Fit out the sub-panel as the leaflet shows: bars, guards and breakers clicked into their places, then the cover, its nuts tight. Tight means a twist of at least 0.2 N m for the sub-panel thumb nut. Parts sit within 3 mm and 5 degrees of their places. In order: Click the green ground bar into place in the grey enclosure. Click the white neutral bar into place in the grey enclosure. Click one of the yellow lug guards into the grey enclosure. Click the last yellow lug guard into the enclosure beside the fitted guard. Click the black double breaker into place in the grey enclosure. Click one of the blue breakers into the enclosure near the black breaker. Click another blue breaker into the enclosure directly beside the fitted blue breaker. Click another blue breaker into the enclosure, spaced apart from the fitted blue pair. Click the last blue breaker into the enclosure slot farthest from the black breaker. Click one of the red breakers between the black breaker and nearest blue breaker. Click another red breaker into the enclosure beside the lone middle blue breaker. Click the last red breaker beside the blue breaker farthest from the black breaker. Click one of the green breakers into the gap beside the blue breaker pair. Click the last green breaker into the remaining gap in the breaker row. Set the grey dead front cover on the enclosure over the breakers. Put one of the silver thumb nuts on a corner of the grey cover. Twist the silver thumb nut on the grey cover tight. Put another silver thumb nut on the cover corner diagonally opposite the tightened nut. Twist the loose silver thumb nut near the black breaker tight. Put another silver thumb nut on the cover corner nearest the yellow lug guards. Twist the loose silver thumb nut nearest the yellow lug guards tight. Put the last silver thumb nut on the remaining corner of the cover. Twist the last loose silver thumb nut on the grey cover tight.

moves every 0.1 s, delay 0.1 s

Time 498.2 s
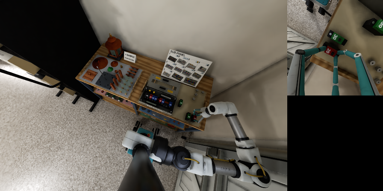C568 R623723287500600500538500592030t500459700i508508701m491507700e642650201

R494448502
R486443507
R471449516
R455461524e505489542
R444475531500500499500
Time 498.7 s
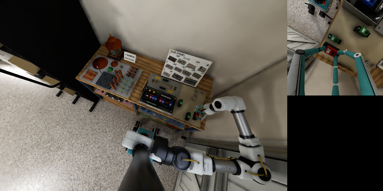C568 R616703292499600500538500592030t500459700i508508701m491507700e643648210

R439484535
R436491536
R435495536501500500500
R435497536e489493565
R435499536501500500500
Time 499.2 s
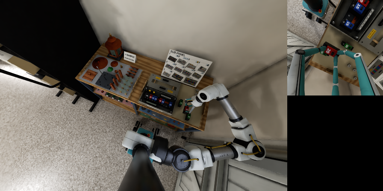C568 R591699306501600500538499592030t500459700i508508701m491507700e642644236

R435500536
R437503535501500500500
R443505531
R452508526501500500500
R463510519
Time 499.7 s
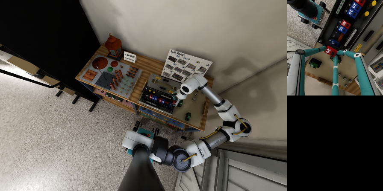C568 R569701319501600501538499592030t500459700i508508701m491507700e633642261

R474512513
R485509507
hold
hold
R498500499
